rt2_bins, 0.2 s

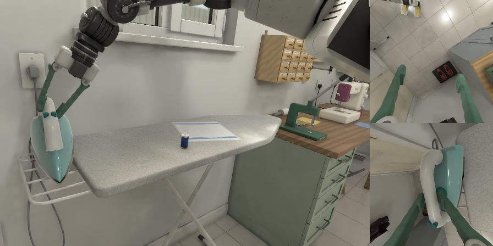R 802 -332 1034, 46 22 -86, -66 -56 -49, 28. L 509 400 1150, 0 0 -100, 0 100 0, 124. Camera 405 237 1222, 7 -95 -31, -99 -10 9

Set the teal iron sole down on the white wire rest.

0 133 138 118 128 129 141 255 128 128 128 128 128 128 0
